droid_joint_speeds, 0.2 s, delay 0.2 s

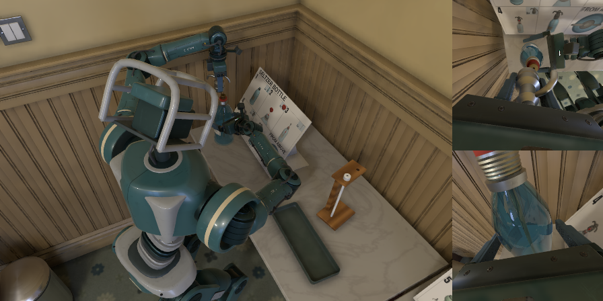R joints 65 0 -79 64 -77 26 -44, 527 234 903, 18 91 -36, 98 -19 0, 110. L joints 112 41 -95 78 -75 102 -1, 522 250 1083, 0 0 -100, -63 -78 0, 44. Torso joints 353. Base. Camera -302 -517 1863, 52 46 -72, 66 -75 -1

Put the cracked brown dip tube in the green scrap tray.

[0.29, 0.11, 0.03, 0.26, -0.06, -0.02, 0.39, 0.00, 0.04, 0.42, -0.08, 0.08, -0.09, 0.02, -0.51, 0.69, 0.023, 0.000, 0.000, 0.00]
